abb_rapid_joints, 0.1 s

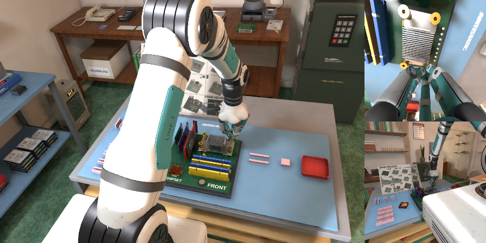R joints 10 39 99 0 42 35, 607 -92 91, 0 0 -100, 71 -70 1, 0, tips 0 -7 147, 9 -3 149, 5 6 151, -4 6 151, -8 -2 150. Torso joints 751. Base. Camera -115 -197 792, 70 28 -65, 29 -95 -10
MoveAbsJ [9.5,39.2,98.7,-0.3,41.8,35.3], vmax, fine, tool0;
g_MoveTo 0.0;
Set_thumb [0.0,-6.8,147.0];
Set_index [8.7,-3.2,149.3];
Set_middle [5.5,5.5,150.8];
Set_ring [-4.0,6.5,150.5];
Set_little [-8.2,-2.2,149.8];
Set_torso [751.4];
Set_base [0.0,0.0,0.0];

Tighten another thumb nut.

MoveAbsJ [9.5,39.7,98.9,-0.5,41.3,61.5], vmax, fine, tool0;
g_MoveTo 43.0;
Set_thumb [0.0,19.2,128.4];
Set_index [-27.8,9.6,116.6];
Set_middle [-21.0,-28.4,118.3];
Set_ring [19.8,-27.8,118.2];
Set_little [30.2,9.4,117.8];
